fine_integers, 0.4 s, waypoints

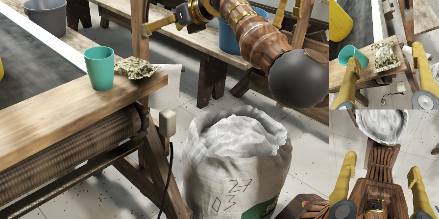R 427 56 985, 0 0 -100, 0 -100 0, 100. L 588 407 1007, 84 11 -54, 2 -98 -18, 100. Camera -31 983 1344, 59 -55 -59, -68 -74 1
42676,5633,98526,31403,-9,-13,10000,58836,40745,100697,-26152,1003,-14165,10000

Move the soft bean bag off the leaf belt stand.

42729,5685,98538,31403,-10,-3,10000,57144,44263,101279,-27158,-1919,-14148,10000
